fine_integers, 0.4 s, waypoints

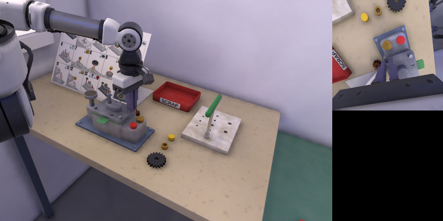R 622 18 98, 0 -1 -100, -99 14 0, 9. Base. Camera 124 -335 517, 74 34 -58, 46 -88 7
62158,1807,9844,20551,-23692,69,872,0,0,0

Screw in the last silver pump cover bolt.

62132,2008,9839,11593,-29162,35,22,3,8,1
